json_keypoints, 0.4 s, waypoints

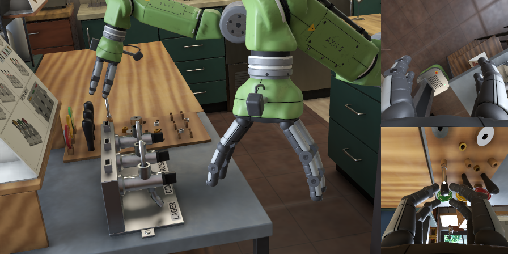R 670 -342 125, 39 1 -92, 0 100 1, 18, tips 18 -17 147, 18 17 147, -18 17 147, -18 -17 147. L 422 359 169, 11 16 -98, 84 -54 0, 126, tips 18 74 147, 18 -74 147, -18 -74 147, -18 74 147. Base. Camera 607 924 501, -13 -92 -38, -98 17 -7
{"right": {"points": [623.3, -343.1, 235.2, 670.1, -361.4, 124.6, 670.0, -323.1, 124.8], "thumb": [18.4, -17.0, 147.1], "index": [18.4, 17.3, 147.0], "middle": [-18.4, 17.2, 146.7], "ring": [-18.4, -16.9, 146.5]}, "left": {"points": [409.4, 339.5, 286.4, 483.7, 319.6, 168.8, 360.9, 398.8, 168.6], "thumb": [18.4, 74.0, 146.6], "index": [18.4, -74.1, 146.5], "middle": [-18.4, -74.1, 146.5], "ring": [-18.4, 74.1, 146.5]}, "base": [0.0, 0.0, 0.000]}

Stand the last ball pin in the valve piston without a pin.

{"right": {"points": [621.8, -341.4, 214.9, 668.2, -361.5, 104.3, 668.4, -322.2, 104.2], "thumb": [18.4, -16.9, 147.1], "index": [18.4, 17.2, 147.0], "middle": [-18.4, 17.6, 146.6], "ring": [-18.4, -17.0, 146.1]}, "left": {"points": [409.2, 339.7, 286.4, 483.6, 319.6, 168.8, 360.8, 398.8, 168.5]}, "base": [0.1, 0.1, 0.000]}
